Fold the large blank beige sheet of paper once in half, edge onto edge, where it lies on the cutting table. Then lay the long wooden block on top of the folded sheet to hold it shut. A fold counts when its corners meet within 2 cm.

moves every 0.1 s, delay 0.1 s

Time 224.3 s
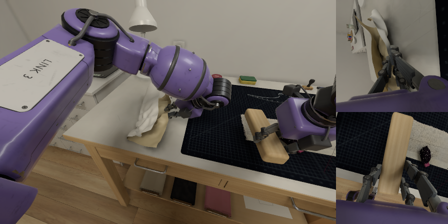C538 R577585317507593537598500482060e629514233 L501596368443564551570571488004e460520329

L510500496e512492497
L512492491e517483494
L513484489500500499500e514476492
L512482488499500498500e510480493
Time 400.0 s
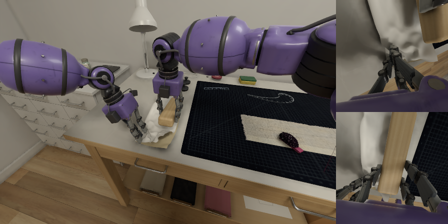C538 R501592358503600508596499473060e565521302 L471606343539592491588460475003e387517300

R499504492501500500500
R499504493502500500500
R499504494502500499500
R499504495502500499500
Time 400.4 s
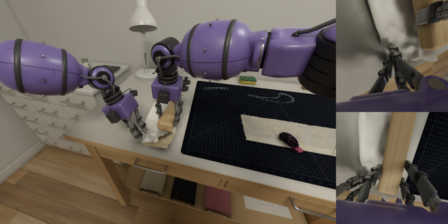C538 R500594355503599509596499473060e566520301 L471606343539592491588460475003e387517300

R499504496503500499500
R500504496
R500503495502500500500
R500504495503500499500
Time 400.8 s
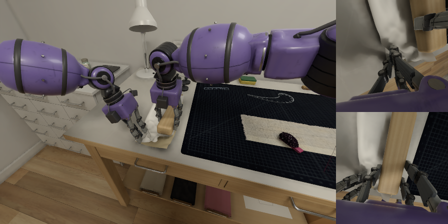C538 R500596353504599513596500473060e568520301 L471606343539592491588460475003e387517300

R500504496503500499500
R500502498
hold
hold
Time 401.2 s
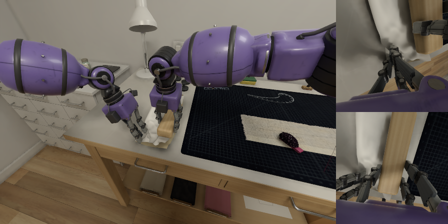C538 R500597351505599515596500473060e569520301 L471606343539592491588460475003e387517300

hold
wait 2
R500502499502500499500
R501504498503500499500
R501504498503500499500
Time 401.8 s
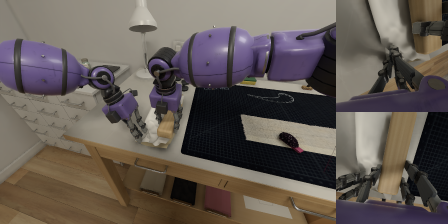C538 R500598351506598517596499473060e569520301 L471606343539592491588460475003e387517300

R501504499503500500500
R501505498503500499500
R501505498503500499500
R500505499503500499500
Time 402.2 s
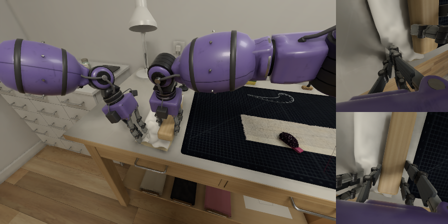C538 R500600350507597522596500473060e570520300 L471606343539592491588460475003e387517300

R500506499503500499500e499498500
R500506499503500499500e499499500
R500506499502500499500e499499500
hold
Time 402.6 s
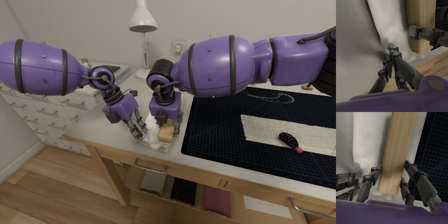C538 R500602350507596526596500473060e570520300 L471606343539592491588460475003e387517300

hold
hold
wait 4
R501501501499500499500
R501498501498500500500
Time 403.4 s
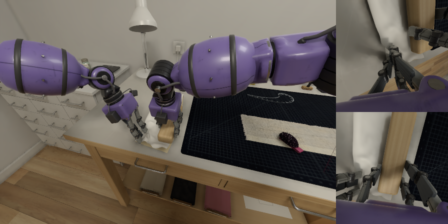C538 R500602350507596526596500473060e570519300 L471606343539592491588460475003e387517300

R500495501497500500500
R500494501497500501500
R500493502497500501500
R500493502497500501500
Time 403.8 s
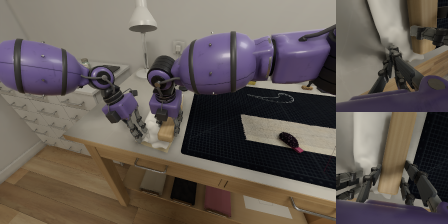C538 R500600350506598521596500473060e570519300 L471606343539592491588460475003e387517300

R498493500498501500500
R496494499499501500500
R495495498499501500500
R494497496499502500500
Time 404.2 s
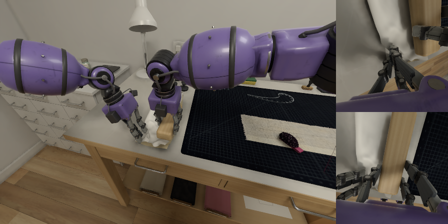C538 R499597349506598518596499472060e568519300 L471606343539592491588460475003e387517300

R494498496500502500500
R495498496
R497500497501501500500
R498502497502501500500
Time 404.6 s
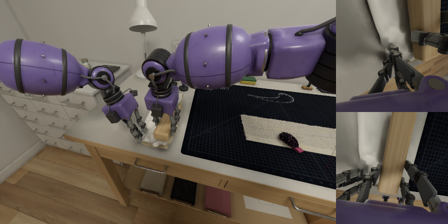C538 R497597347506598518595499470060e567518301 L471606343539592491588460475003e387517300

R499503497
R500503497502500499500
R501504497502500499500
R500504498502500499500
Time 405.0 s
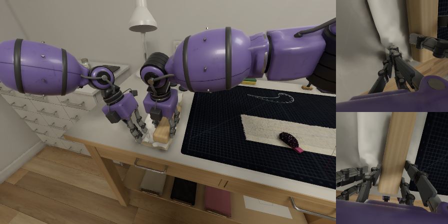C538 R497599346507598520595499470060e567518301 L471606343539592491588460475003e387517300

R501504498502500499500
R500505498502500499500
R500505499502500500500
R500505500502500500500
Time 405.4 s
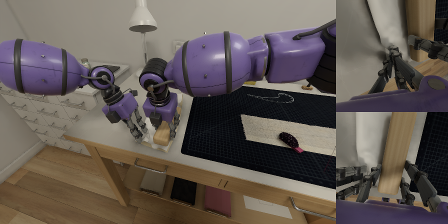C538 R497601345508597523595499469060e567519301 L471606343539592491588460475003e387517300

R501505500502500499500
R501506500502500499500
hold
hold
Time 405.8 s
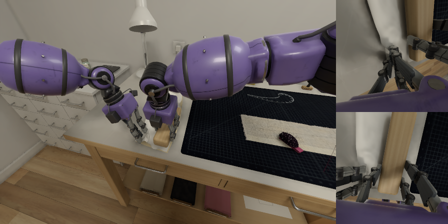C538 R497602345508596526595500470060e568519301 L471606343539592491588460475003e387517300

hold
R500504500
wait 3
L500501500
L499496500
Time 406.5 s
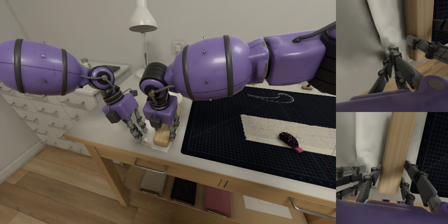C538 R497602345508596526595500470060e567519301 L471606343539592491588460475003e387517300

L498491501
L497487502
L496483505
L496480508
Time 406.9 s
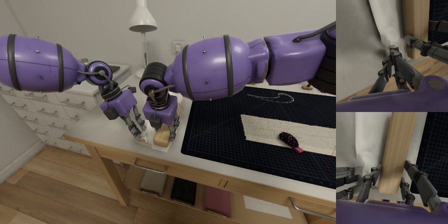C538 R497602345508596526595500469060e567519301 L470601344539592491588460475003e386516298

L495478510
L495477512
L497478519501499501500
L500482526
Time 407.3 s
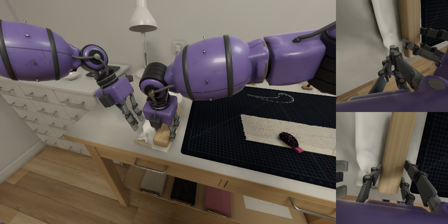C538 R497602345508596526595500469060e567519301 L468591350539592491588461475003e386514298

R501504500 L503487535502500502500
L506491542503499503500e524495523
L509493546503499503500e528496525
L511494546504499503500e530497525
